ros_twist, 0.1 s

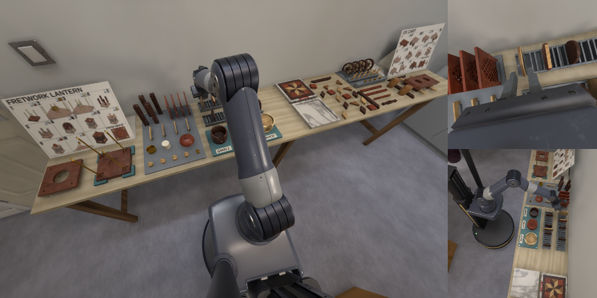R 736 118 929, 55 5 -83, 18 -98 7, 24. Base. Head -12 57. Camera 10 140 1486, 53 -11 -84, -20 -98 0

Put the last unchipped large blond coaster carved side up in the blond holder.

twist: {linear: {x: 0.033, y: 0.005, z: -0.049}, angular: {x: 0.13, y: 0.09, z: -0.13}}
gripper: {position: 0.024}
cmd_vel: {linear: {x: 0.000, y: 0.000}, angular: {z: 0.00}}
head: {pan: 0.00, tilt: 0.00}
